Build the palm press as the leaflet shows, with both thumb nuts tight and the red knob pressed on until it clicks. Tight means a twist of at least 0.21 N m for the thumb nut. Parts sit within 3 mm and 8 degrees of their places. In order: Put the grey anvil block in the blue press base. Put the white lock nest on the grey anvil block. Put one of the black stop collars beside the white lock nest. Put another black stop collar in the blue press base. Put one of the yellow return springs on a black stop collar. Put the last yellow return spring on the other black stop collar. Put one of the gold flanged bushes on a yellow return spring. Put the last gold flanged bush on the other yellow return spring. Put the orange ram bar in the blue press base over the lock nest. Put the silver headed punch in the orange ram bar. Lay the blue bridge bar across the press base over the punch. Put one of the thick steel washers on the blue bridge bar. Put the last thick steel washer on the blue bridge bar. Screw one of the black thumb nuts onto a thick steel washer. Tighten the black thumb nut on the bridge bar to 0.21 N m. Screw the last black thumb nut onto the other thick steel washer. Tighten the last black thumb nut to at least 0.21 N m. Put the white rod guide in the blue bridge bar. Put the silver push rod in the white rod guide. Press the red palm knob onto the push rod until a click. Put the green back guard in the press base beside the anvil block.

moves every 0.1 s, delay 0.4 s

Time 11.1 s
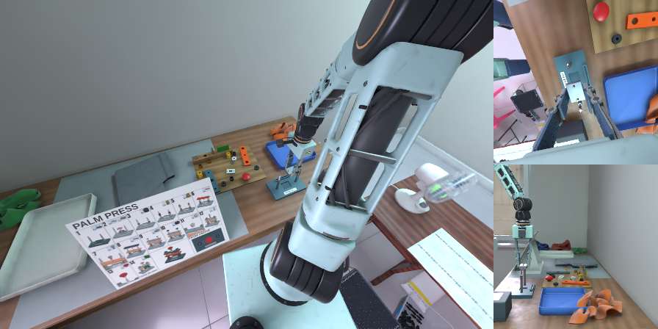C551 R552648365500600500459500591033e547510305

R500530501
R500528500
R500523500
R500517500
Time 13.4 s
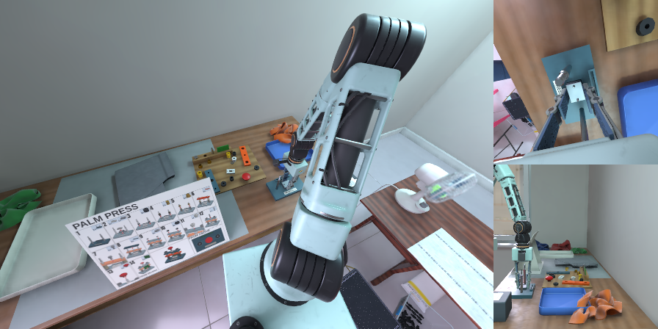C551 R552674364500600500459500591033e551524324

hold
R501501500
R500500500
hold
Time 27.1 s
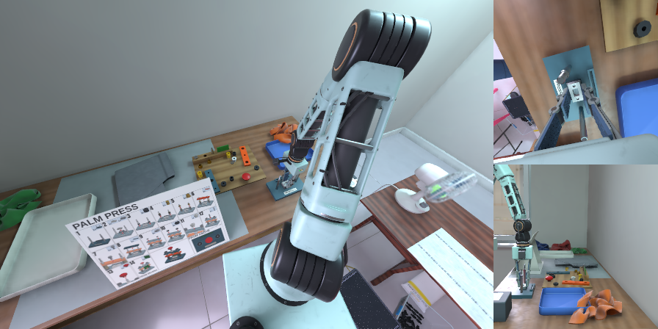C551 R552673364500600500458500591026e551523323

R500500500500500500508
hold
hold
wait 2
R500493500
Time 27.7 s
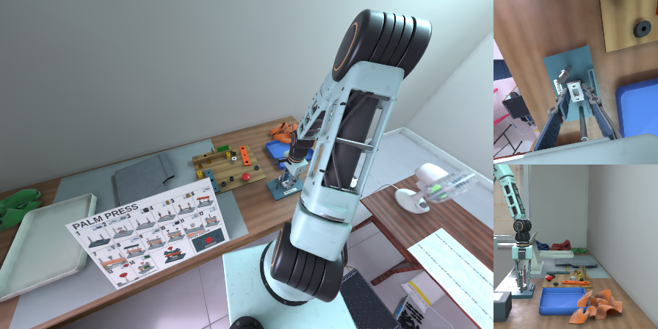C551 R552673364500600500458500591033e551523323

R500485500
R500477500
R500474501
R500470501
R499466501
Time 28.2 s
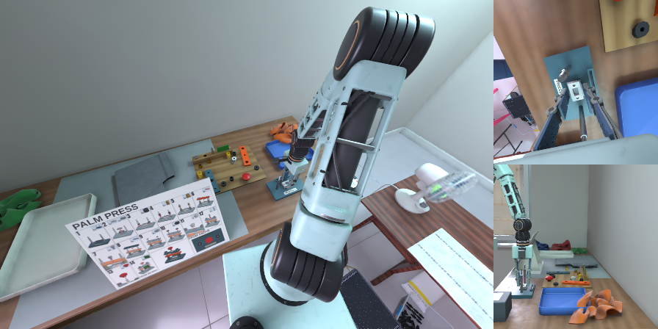C551 R552672364500600500458500591034e551522322

R496463500
R492462500
R484466502
R473472505
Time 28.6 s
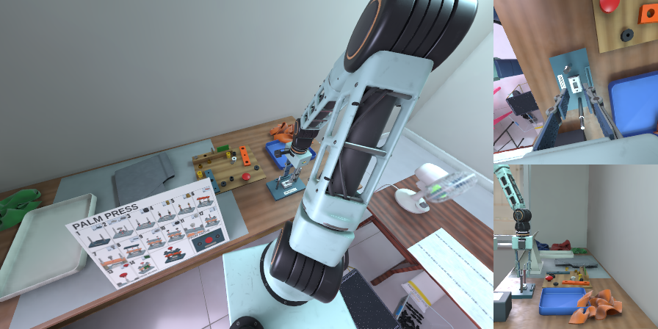C551 R552658364500600501458500591034e550516314

R462484507
R454495508
R451503507
R450506507
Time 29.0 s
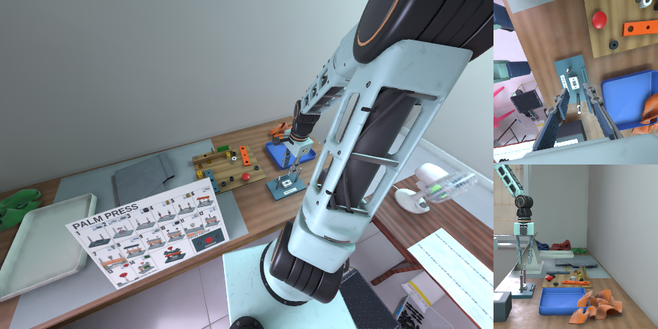C551 R546643365500600501458499591034e545509302

R450506507500500500500
R451505507
R450504507
R452506506
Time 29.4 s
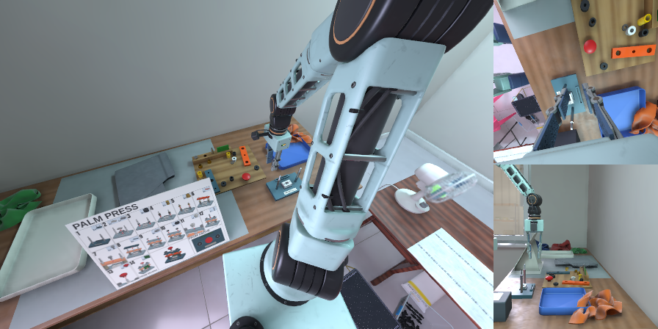C551 R529641367500600500459500591034e539508303

R456510506
R460515505
R464522504
R469528504
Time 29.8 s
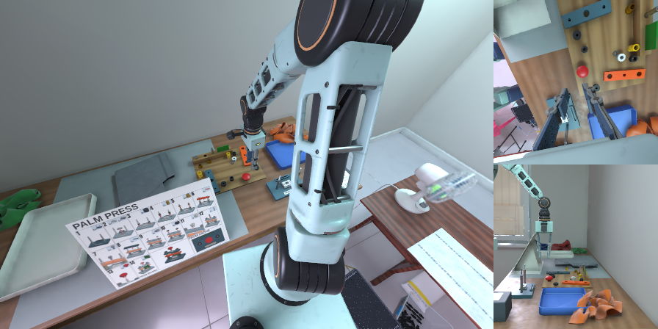C551 R504643371501600500459500591034e531511309

R478531504
R486531503
R492530501
R496526501
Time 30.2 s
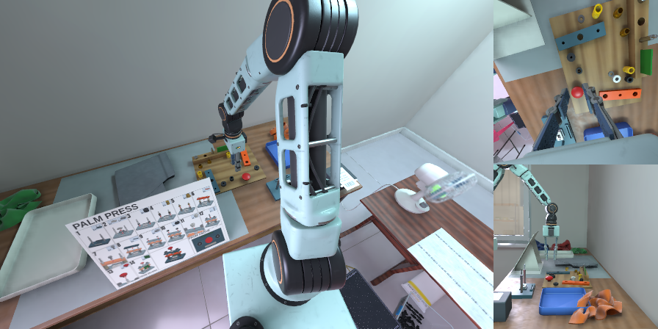C551 R487651372501600500459501591034e522517317

R499523500
R501517500
R501509500
R500503500
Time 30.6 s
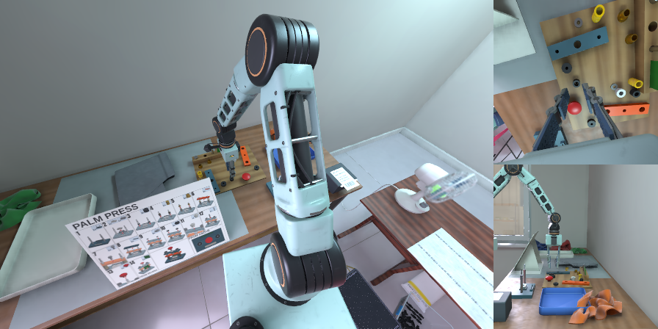C551 R482665373501600500458501591034e516525326

hold
hold
hold
R500506501500501500503
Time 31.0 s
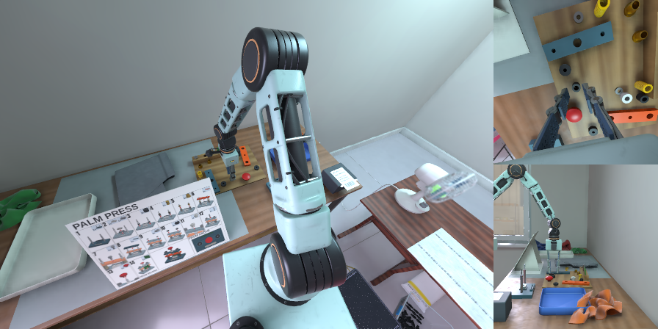C551 R482671373500600500459500591034e514529330

R500513501500501500497
R500516501
R500514501
R500508500
hold
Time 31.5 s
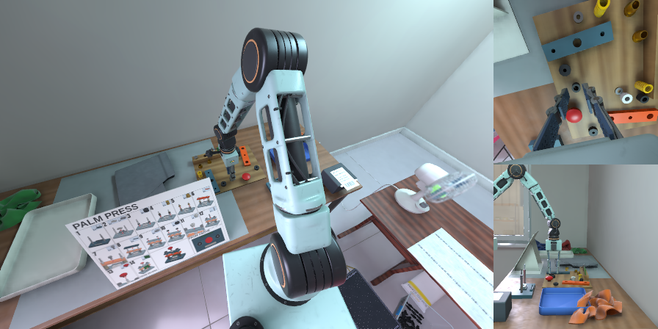C551 R482672374500600500459500591034e514530330

hold
R500500500
hold
hold
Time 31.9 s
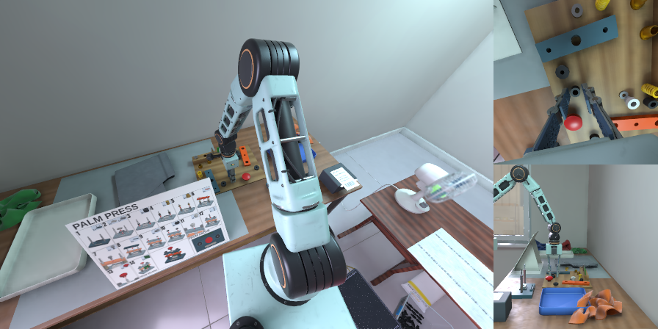C551 R482677374500600500459500591031e512533333

R500500500500500500469
hold
hold
hold
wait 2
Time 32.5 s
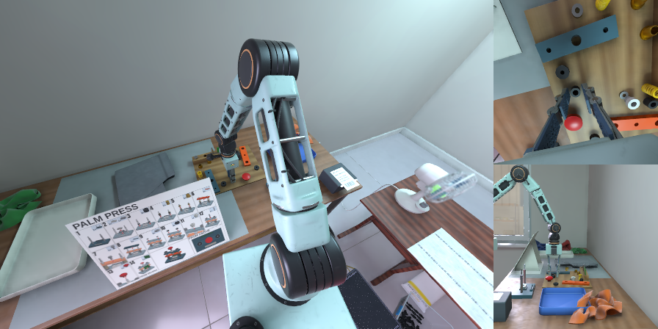C551 R482677374500600500459500591030e512533333

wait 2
R500493500
R500484500
R500478500
R500476501
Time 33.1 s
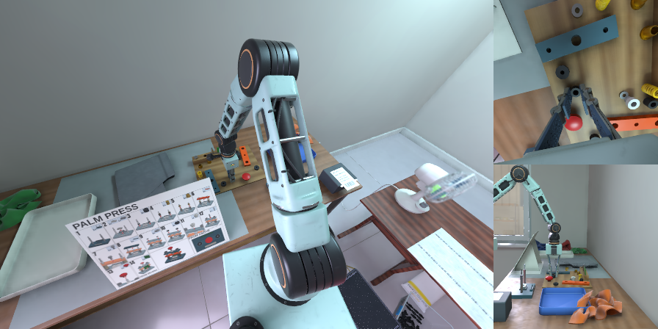C551 R482677374500600500459500591021e512533333

R500472501
R501469500
R506465499
R511464498
